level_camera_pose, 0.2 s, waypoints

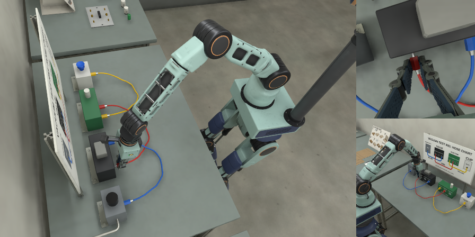R -102 993 441, -19 98 -7, -34 0 94, 16. Camera 1061, 11 82 56, 99 -13 0
R475748360481598493466500594016

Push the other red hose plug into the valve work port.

R472748360480598493466500594000
